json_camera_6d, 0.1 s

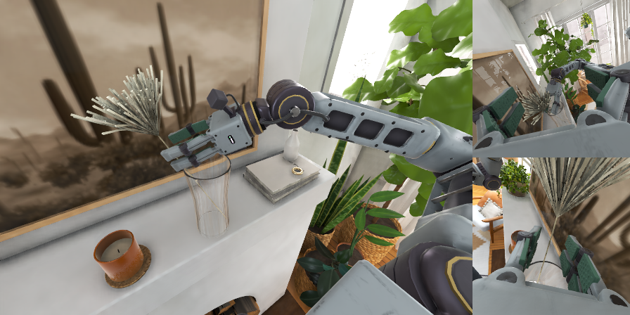R -117 -16 383, -91 35 22, -5 -63 78, 47. L -238 -95 102, 86 -22 47, 50 58 -64, 112. Camera 471, 1 -83 -56
{"right": {"position": [-0.117, -0.016, 0.383], "rotation": [-0.410, -0.697, -0.588, -0.047, -0.628, 0.777], "gripper": 0.047}, "left": {"position": [-0.238, -0.095, 0.102], "rotation": [0.126, -0.783, -0.609, 0.501, 0.580, -0.642], "gripper": 0.112}}

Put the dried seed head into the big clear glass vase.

{"right": {"position": [-0.084, -0.029, 0.375], "rotation": [-0.410, -0.697, -0.588, -0.047, -0.628, 0.777], "gripper": 0.060}, "left": {"position": [-0.237, -0.095, 0.101], "rotation": [0.127, -0.782, -0.610, 0.501, 0.581, -0.641], "gripper": 0.112}}
